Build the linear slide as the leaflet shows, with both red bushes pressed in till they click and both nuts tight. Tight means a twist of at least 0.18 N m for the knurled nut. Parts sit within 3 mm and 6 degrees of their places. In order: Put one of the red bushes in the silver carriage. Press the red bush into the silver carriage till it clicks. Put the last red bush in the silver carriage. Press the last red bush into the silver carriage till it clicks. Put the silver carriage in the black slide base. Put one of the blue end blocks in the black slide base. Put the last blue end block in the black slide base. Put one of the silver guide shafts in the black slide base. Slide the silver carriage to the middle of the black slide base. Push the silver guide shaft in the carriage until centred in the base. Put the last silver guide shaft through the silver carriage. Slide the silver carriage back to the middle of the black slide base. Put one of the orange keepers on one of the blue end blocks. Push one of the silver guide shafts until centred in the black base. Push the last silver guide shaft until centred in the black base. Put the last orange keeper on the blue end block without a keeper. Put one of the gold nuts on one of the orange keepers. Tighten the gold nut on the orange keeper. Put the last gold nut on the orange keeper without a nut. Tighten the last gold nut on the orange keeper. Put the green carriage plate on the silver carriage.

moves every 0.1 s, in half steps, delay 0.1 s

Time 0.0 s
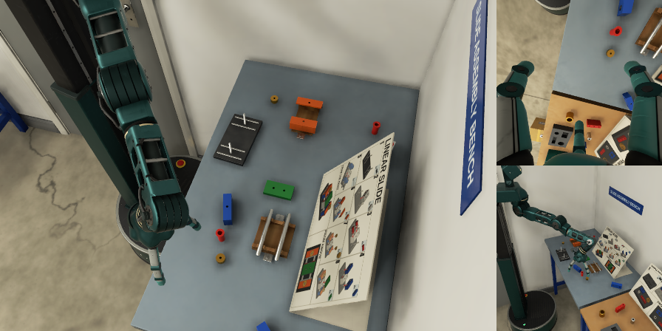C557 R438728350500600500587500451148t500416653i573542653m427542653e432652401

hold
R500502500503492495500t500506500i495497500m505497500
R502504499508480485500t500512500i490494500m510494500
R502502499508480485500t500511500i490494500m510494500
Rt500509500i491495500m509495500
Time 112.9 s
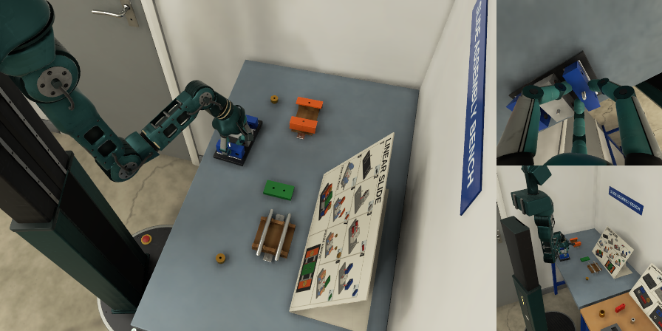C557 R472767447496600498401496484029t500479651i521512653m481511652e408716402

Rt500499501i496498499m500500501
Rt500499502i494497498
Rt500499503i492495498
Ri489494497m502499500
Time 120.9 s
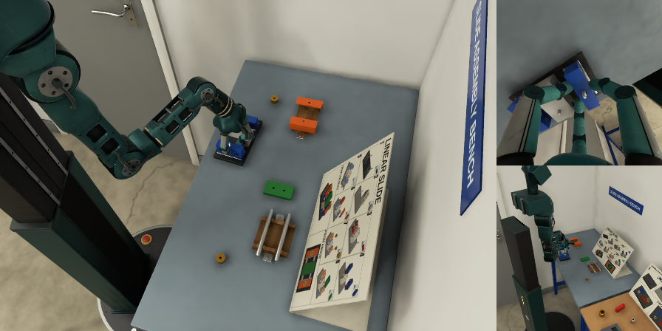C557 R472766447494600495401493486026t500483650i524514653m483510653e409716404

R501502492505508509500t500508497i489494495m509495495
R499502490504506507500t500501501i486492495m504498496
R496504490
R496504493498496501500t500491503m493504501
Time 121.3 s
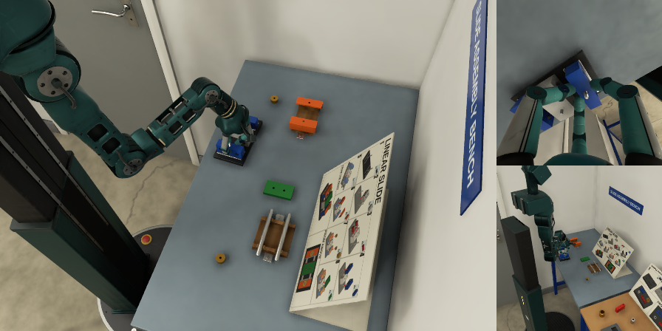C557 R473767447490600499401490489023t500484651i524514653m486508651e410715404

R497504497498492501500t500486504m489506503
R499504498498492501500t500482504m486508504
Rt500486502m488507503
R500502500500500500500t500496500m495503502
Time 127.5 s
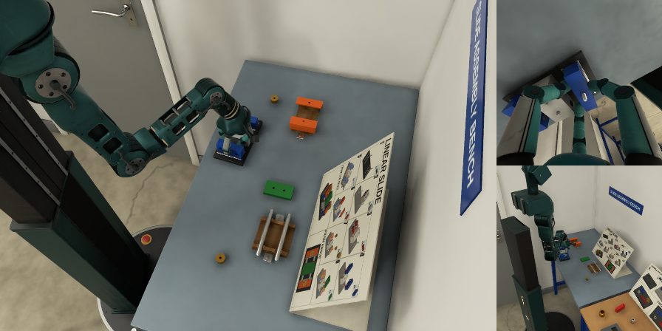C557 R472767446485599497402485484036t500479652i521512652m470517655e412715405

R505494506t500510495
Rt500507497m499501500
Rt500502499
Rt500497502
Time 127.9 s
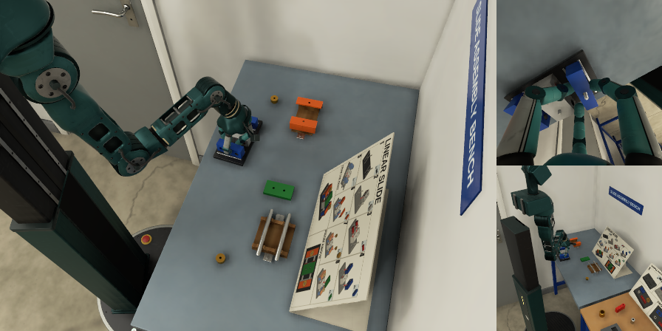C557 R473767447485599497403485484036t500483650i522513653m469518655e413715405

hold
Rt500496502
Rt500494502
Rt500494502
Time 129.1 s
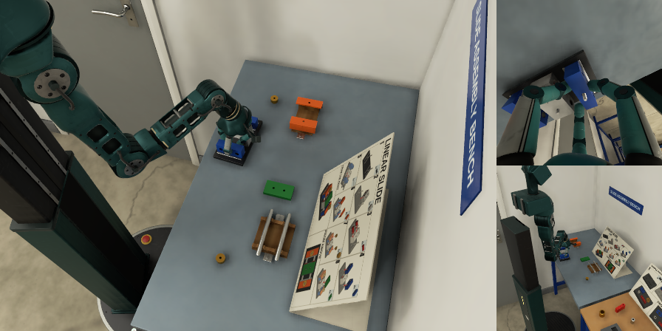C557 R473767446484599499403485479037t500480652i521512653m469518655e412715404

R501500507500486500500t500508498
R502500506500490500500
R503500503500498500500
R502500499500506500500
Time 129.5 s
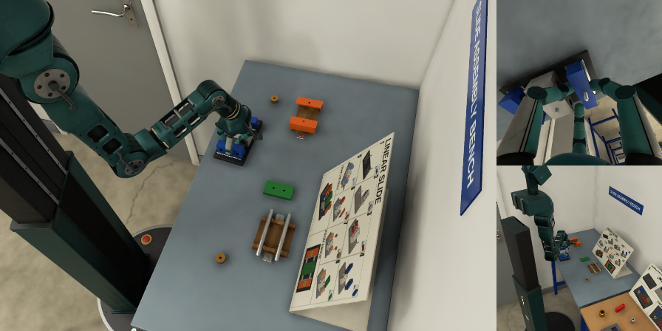C557 R473767447484599498405485472036t500483652i523513653m469518655e412715404

R500500497500510500500
R499502496500508500500
R500502497
R500502500500498500500
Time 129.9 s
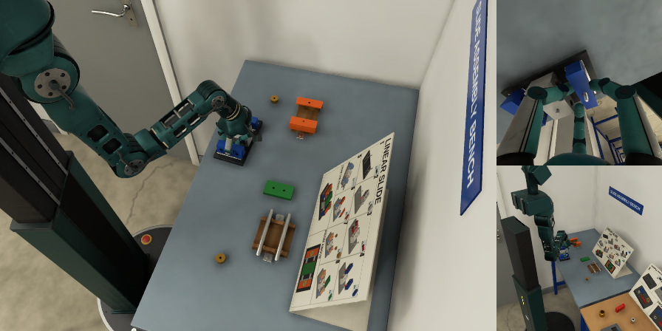C557 R473768447484599499404485476036t500483652i522513653m469518655e412715404

R500502500
hold
hold
hold
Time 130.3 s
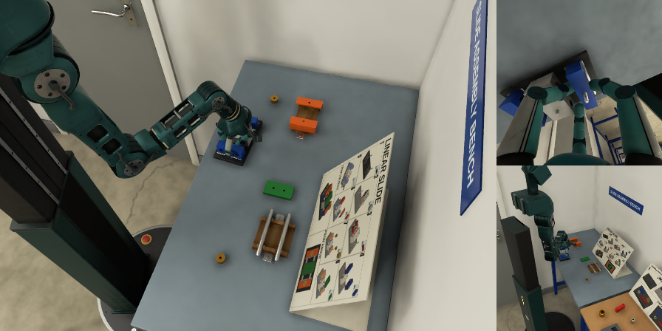C557 R473768447484599499404485475036t500483652i522513653m469518655e412715404

hold
Rt500486500i505503500m504498498
Rt500490497i508505500
Rt500491497i510506500
Rt500491499i506503500
Rt500495502i499500500
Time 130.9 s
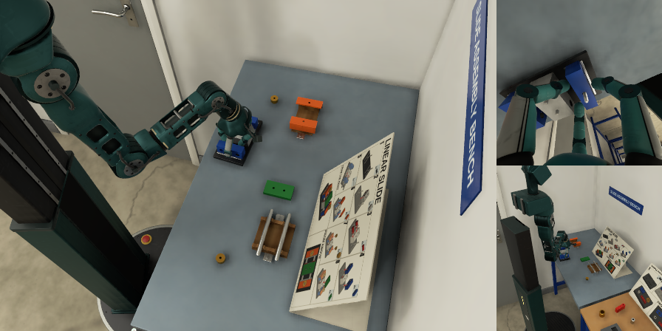C557 R473768447484599499404485475045t500473650i529517653m472516653e412715404

Rt500497503i496498500
Rt500500504
Rt500501504
Rt500502503
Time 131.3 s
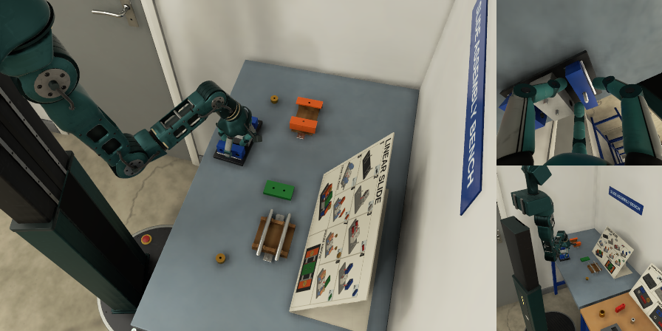C557 R473768447485599499404485475047t500469653i528516653m472516653e412715404

Rt500502501
Rt500501499
Rt500499498
R500496500t500500498i498499500m502499500
R497478500500502500500t500495499i503502500m497501500
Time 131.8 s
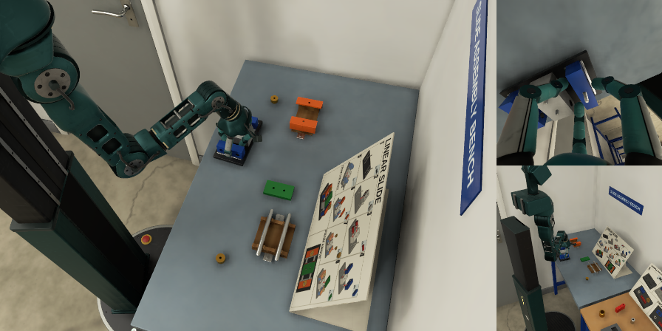C557 R473768447484599499404485475046t500470654i527516653m472516653e412715404

R493460495500506500500t500490499i508505500m492504500
R486460481497518500500t500484500i513508500m487507500
R480472465495532497500
R485482452495538497500t500493500
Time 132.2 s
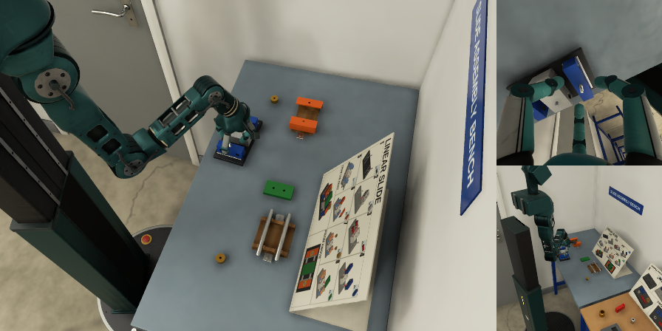C557 R471762445485599500403485481061t500461653i533519653m467519653e411715404

R495488446495538497500
R506492442493540498500
R511496443493540498500
R515496444493540498500
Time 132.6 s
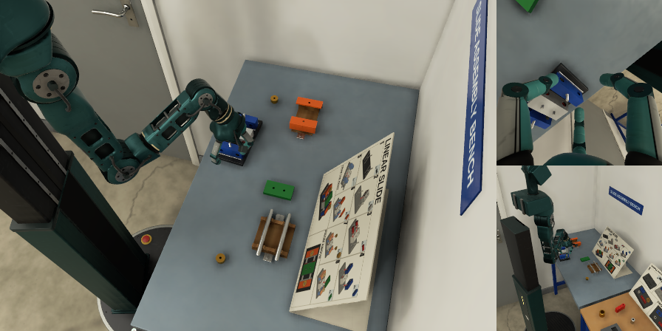C557 R470759433487599500402487513075t500454653i540523653m461523653e407716400

R517496443495538497500
R518496445495538497500
R518498445495538497500
R522498446495538497500
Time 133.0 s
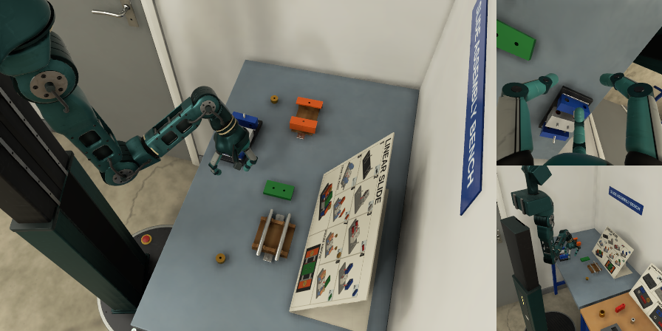C557 R474758421489599500409490540075t500454653i540523653m460523653e407716399

R522500446495540497500
R524502448496540498500
R524502448496540498500
R525500446496538495500
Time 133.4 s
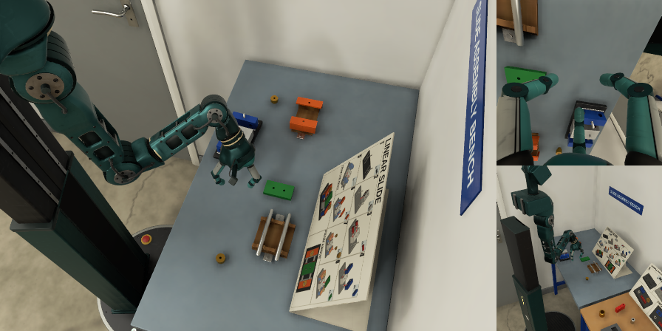C557 R479758410491600500424493565075t500454653i540523653m460523653e411716400

R525500446496538495500
R524502448496538498500
R528502450496540498500
R528504450497540497500
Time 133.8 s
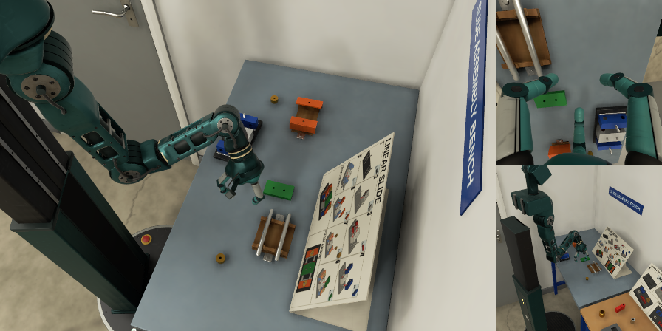C557 R484758399493600500445496583075t500454653i540523653m460523653e416715399

R531504450496540495500
R531504450496538495500
R531504450497538497500
R532504451497540497500
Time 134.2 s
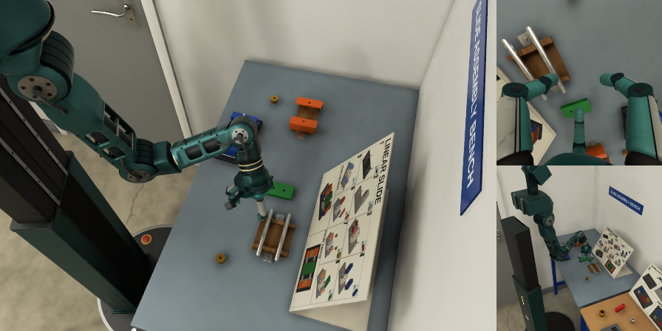C557 R490759389496600500471499596075t500454653i540523653m460523653e424713398

R533506453497540497500
R534506454497540497500
R534508454499540498500
R537508457499538498500
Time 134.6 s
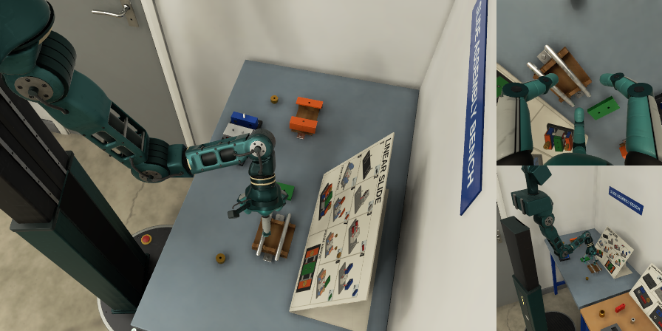C557 R497761379498600500500500600075t500454653i540523653m460523653e434709396

R538510459500538497500
R538510464499536496500
R535510470499532496500
R521506482499520498500
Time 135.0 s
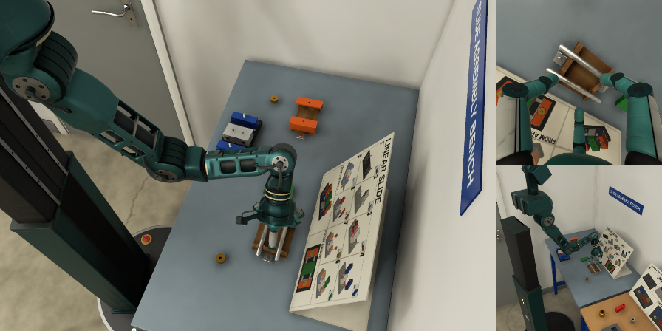C557 R505763371499600500526500597075t500454653i540523653m460523653e445704392

R508502493
hold
hold
hold
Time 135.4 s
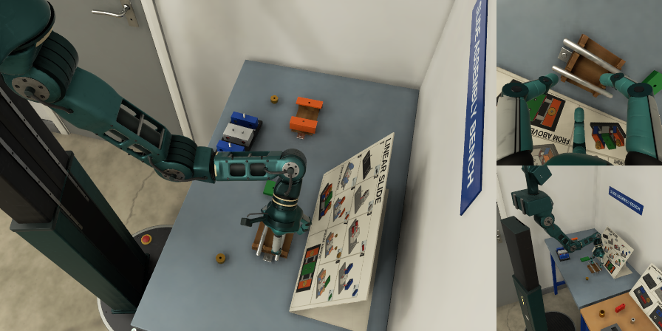C557 R507763369500600500532500595075t500454653i540523653m460523653e447703392

hold
hold
Rt500480499i488493500m512493500
Rt500482500
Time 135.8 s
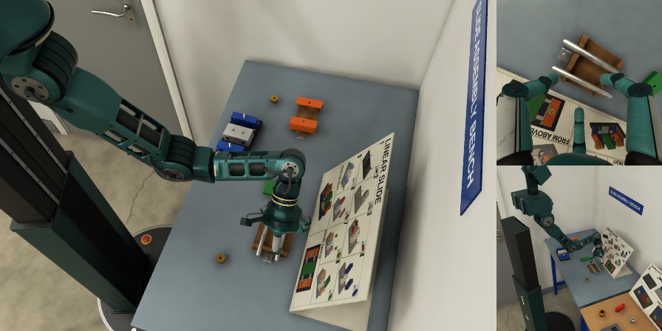C557 R507763369500600500532500595075t500453653i539523653m461523653e447703392

Rt500484500i488493500m512493500
Rt500491500i492495499m508495499
Rt500492501
Rt500493501m503498500
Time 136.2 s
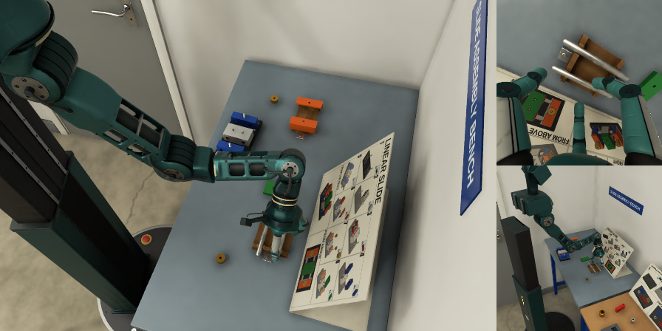C557 R507763369500600500532500595068t500433653i526515653m474515653e447703392

Rt500493500
Rt500491499
Rt500491499
hold
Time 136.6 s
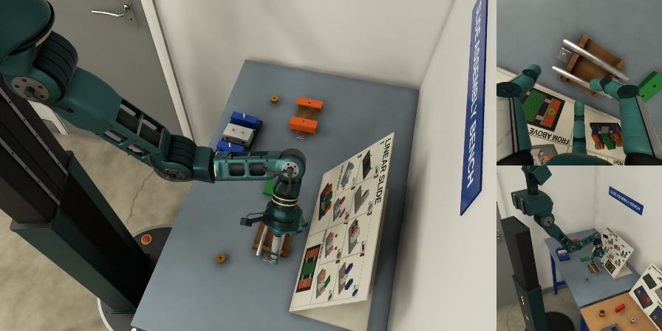C557 R507763369500600500532500595072t500422653i524514652m476514653e447703392

hold
hold
R500520500
R500540500
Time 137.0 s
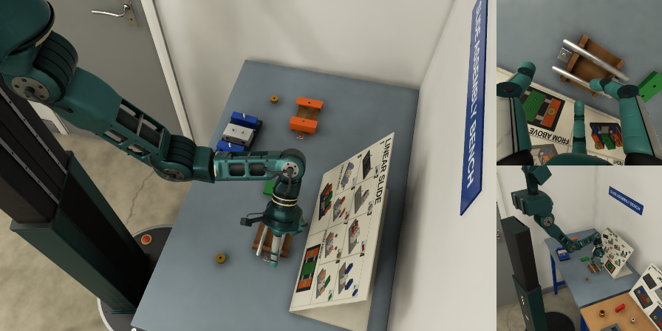C557 R507765369500600500532500595075t500418653i524514652m476514653e447702392

R500548500
R500540500
R500524500
hold
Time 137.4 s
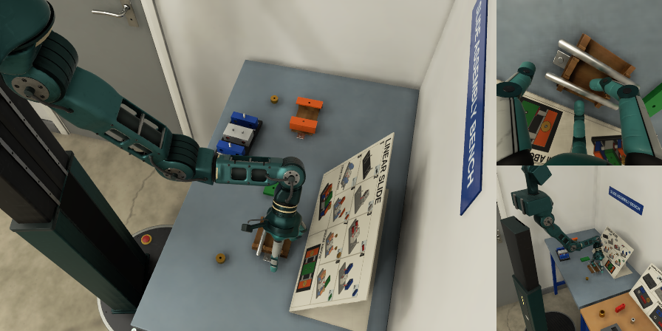C557 R507773369499600500532500595075t500418653i524514652m476514653e448702392

R500500500
hold
Rt500510500i491495500m508495500
Rt500511500i493496501m508496501
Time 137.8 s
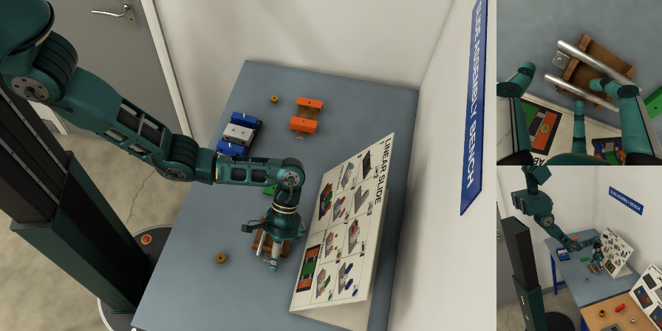C557 R507773369500600500532500595072t500420653i523513652m477513653e448702392

Rt500512500i492496501m508496501
Rt500509500i492496501m509495500
Ri491495500m508495499
Ri493496499
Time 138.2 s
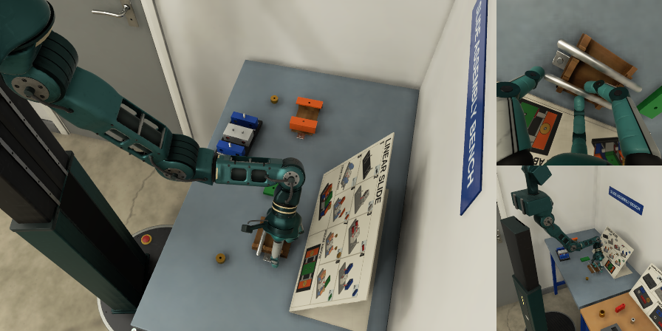C557 R507773369500600500532500595048t500433653i514508654m488507654e448702392

Rt500502499i491495497m504498498
Rt500500499i488493495m507496497
R502500499t500498499i486492493m509495495
Rt500496500i485491491m512493494
Rt500496501i484491490m514492493
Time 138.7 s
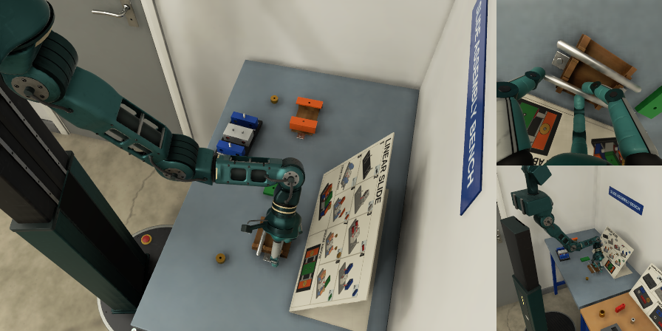C557 R507773369500600500531500595047t500432652i512507654m488507654e448702392

Rt500501501
hold
R502496499
R497476497500496500500
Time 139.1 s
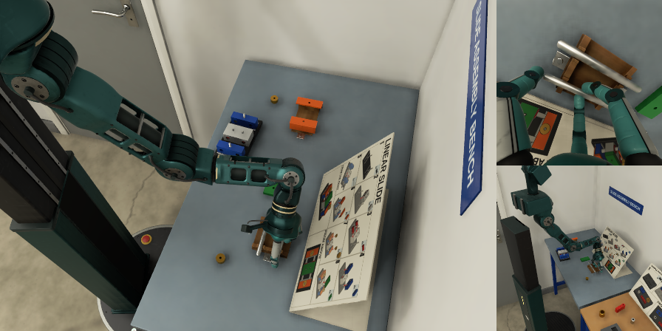C557 R507773369500600500532500595047t500432653i512507654m489506654e448702392

R489456494502490499500
R459448483502482499500
R427452471500474500500
R406462462500474500500
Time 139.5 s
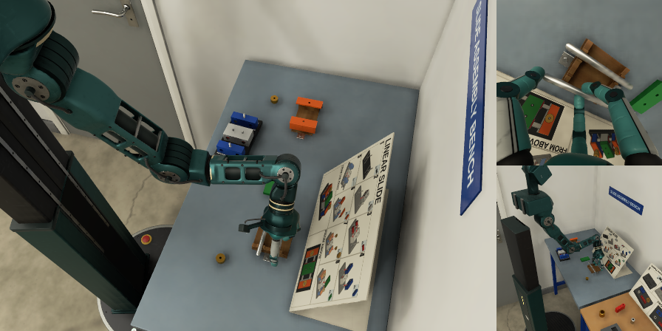C557 R504766367501600500525499597046t500432653i511507654m489507654e442706391

R401472459500482500500
R400480457500498500500
R401484456500514500500
R402488458500524500500
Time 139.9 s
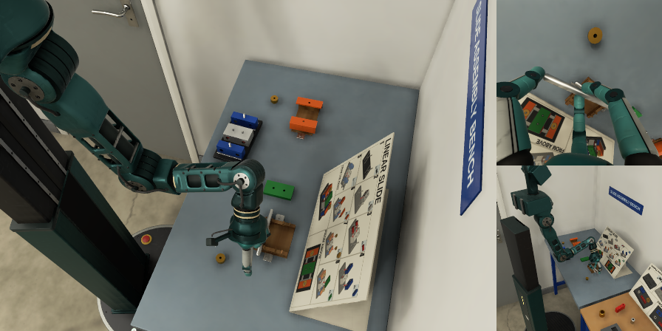C557 R481759358501600501515499599046t500432653i511507654m489507654e419714391

R402490458498526501500
R400490457500526503500
R398492456501528502500
R400494457500530500500
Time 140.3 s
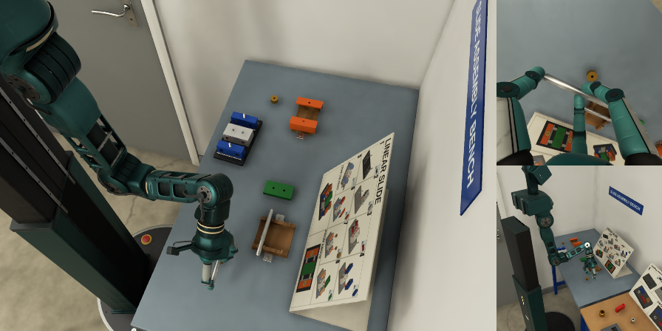C557 R461757349501600501533499595046t500432653i511507654m489507654e407716393

R400494457498530501500
R401496456498530501500
R401498456500532500500
R401498456501534502500
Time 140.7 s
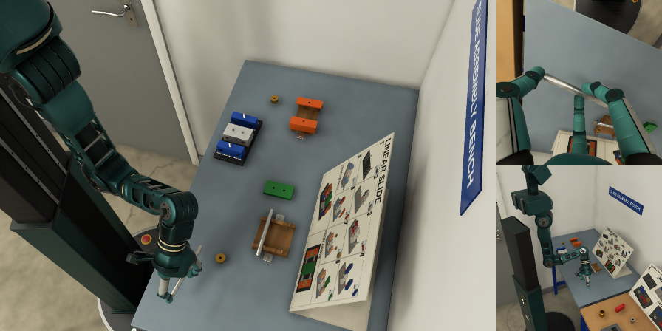C557 R440756340502600501552498585046t500432653i511507654m489507654e400716397

R401498456500534503500
R400498455498532501500
R400500455498532501500
R402502458500534503500
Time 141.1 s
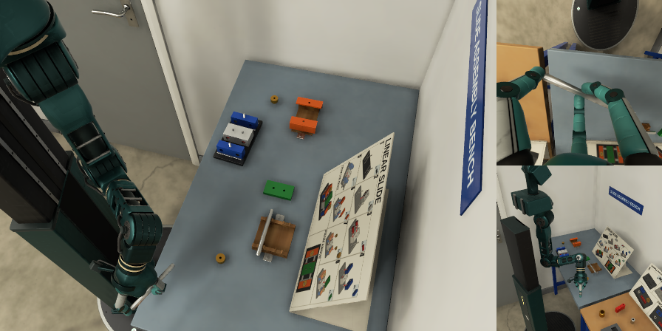C557 R419755331503600501571498570046t500432653i511507654m489507654e400716398

R405502458500534503500
R405502458500536503500
R408502458498534501500
R420504463498528501500
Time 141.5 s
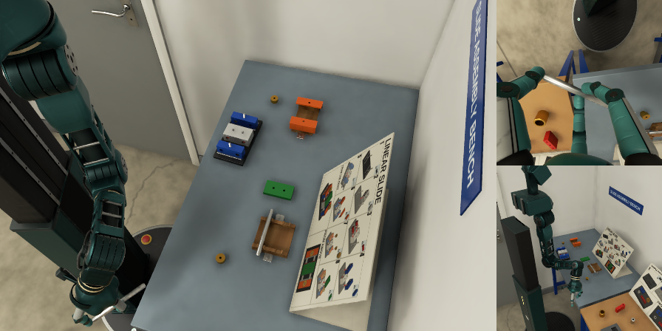C557 R399756322502600501586498550046t500432653i511507654m488507654e401716392

R437504470501520502500
R465502480501510502500
R488500492498504501500
hold
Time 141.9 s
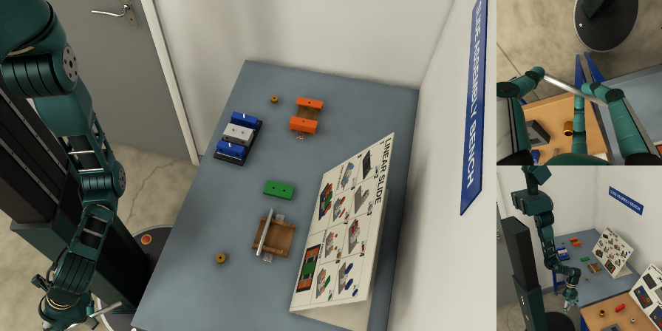C557 R388757317503600501592497540046t500432653i511507654m488507654e401716387

hold
hold
hold
B496500500
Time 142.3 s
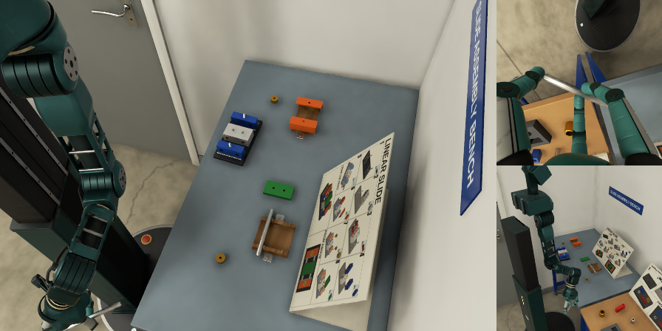C557 R388757317502600500592498539046t500432653i511507654m488507654e401716388

B486500500
B472500500
B458500500
B447500500
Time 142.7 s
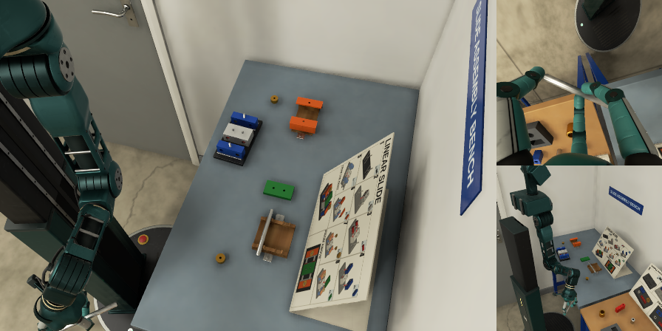C557 R382757317501600500592499539046t500432653i511507654m488507654e391716388

B440500500
B437500500
B439500500
B445500500
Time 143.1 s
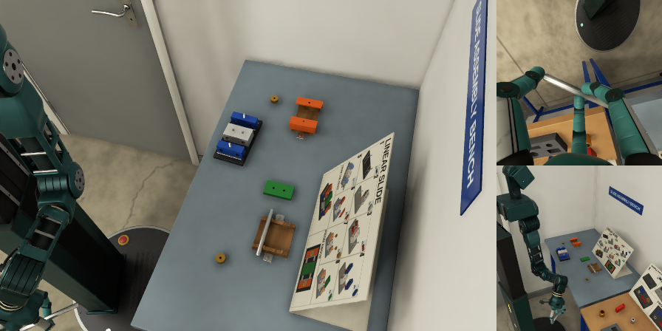C557 R355757318502600500592498539046t500432653i511507654m488507654e366716388

B455500500
B468500500
B483500500
B495500503
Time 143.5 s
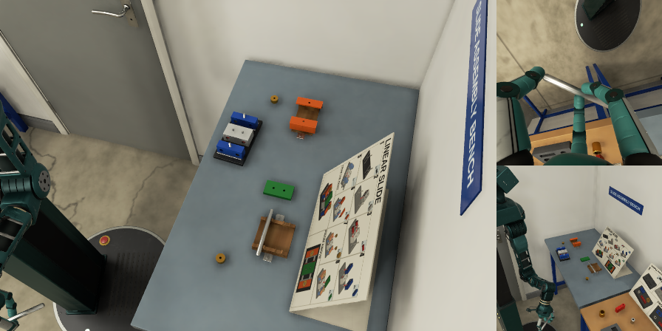C557 R338757318502600500592498539046t500432653i511507654m488507654e351716388

B500500512
B501500524
B500500537
B500500548
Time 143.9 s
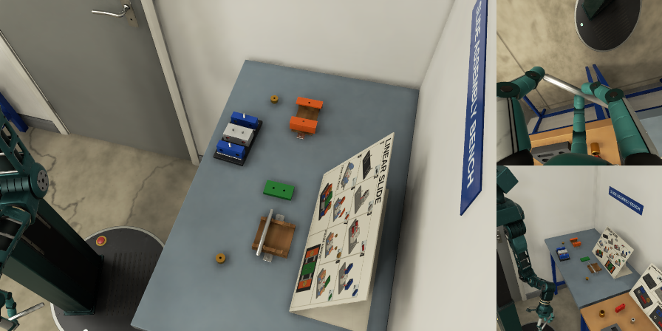C557 R343757318502600500590498543046t500432653i511507654m488507654e352716389

R496498501 B500500558
B500500566
B500500573
B500500578
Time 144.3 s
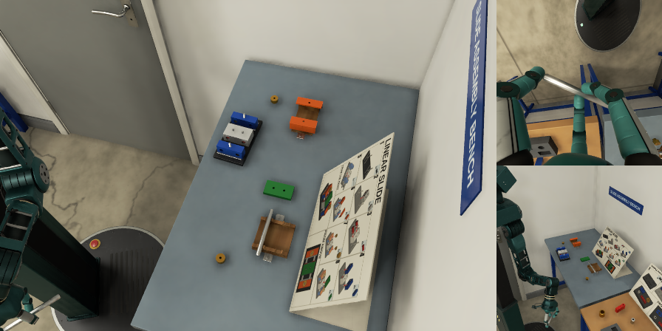C557 R355757321502600501581498558046t500432653i511507654m488507654e353716393

B500500582
B500500582
R498498501 B500500581
B500500578
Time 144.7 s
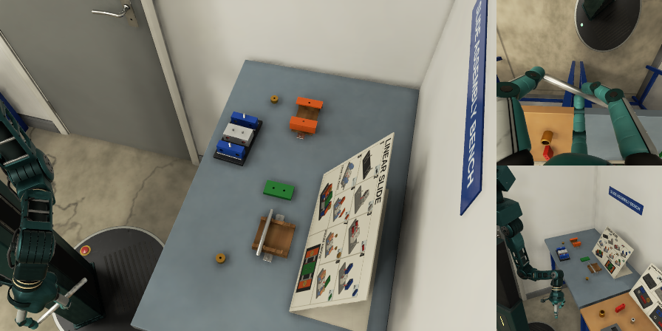C557 R372757329502600501566498576046t500432653i511507654m488507654e353716398

B500500574
B500500567
R500500500 B500500558
B500500548
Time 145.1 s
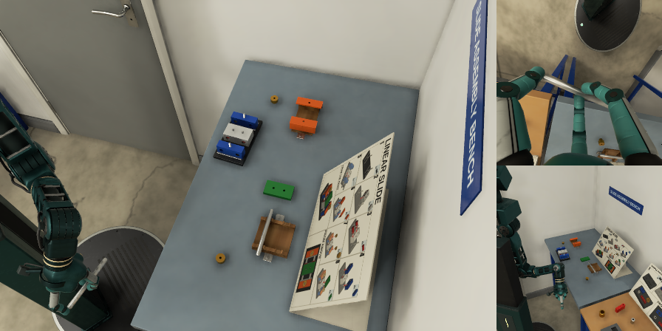C557 R385757339501600501549498587046t500432653i511507654m488507654e352716403

B500500538
R499500498 B500500526
B500500513
B503500504
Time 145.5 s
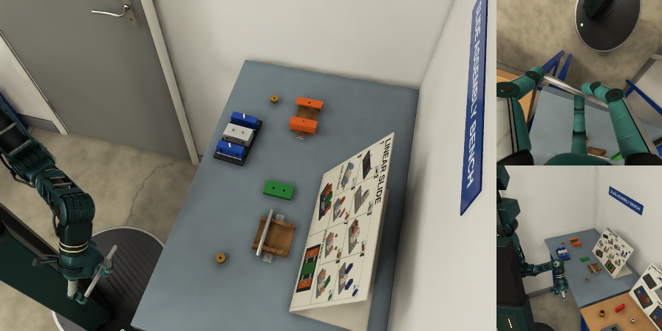C557 R391757345501600501540498592046t500432653i511507654m488507654e351716405

B510500500
R500498500 B520500500
B530500501
B540500501
